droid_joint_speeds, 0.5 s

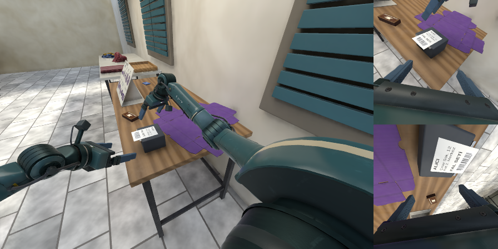R joints 62 28 -22 60 -131 86 -6, 677 -310 924, 46 25 -85, -25 96 15, 110. L joints 79 23 -88 94 -108 35 9, 521 -103 916, 33 -74 -58, -91 -41 0, 110. Torso joints 328. Base. Head -41 35. Camera 96 -57 1274, 63 -53 -57, -65 -76 0

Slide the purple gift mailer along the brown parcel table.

[0.10, -0.09, -0.06, -0.07, -0.29, 0.17, -0.03, 0.00, 0.00, 0.00, 0.00, 0.00, 0.00, 0.00, 0.00, 0.00, 0.003, 0.000, 0.000, 0.000, 0.00, 0.00]
